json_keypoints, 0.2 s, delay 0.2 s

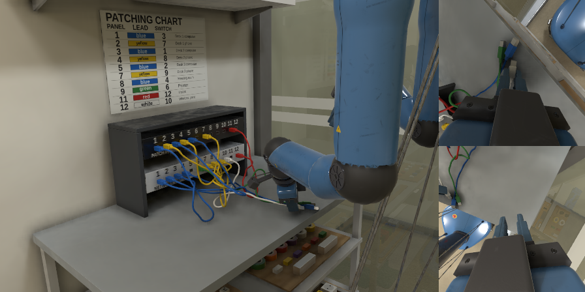R 386 -341 219, 39 8 -92, 57 -81 17, 24. L 365 -61 25, 14 -53 -83, -46 71 -53, 14. Base. Camera -140 761 437, 67 -70 -24, -73 -69 -4
{"right": {"points": [339.3, -350.3, 329.7, 373.6, -323.5, 215.7, 398.3, -358.7, 223.3]}, "left": {"points": [347.7, 2.9, 124.7, 357.3, -49.4, 15.8, 372.9, -73.2, 33.8]}, "base": [0.0, 0.0, 0.000]}

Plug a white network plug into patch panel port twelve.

{"left": {"points": [362.1, -7.5, 164.4, 369.4, -51.7, 52.6, 380.8, -65.9, 60.7]}, "base": [-0.1, 0.0, 0.000]}
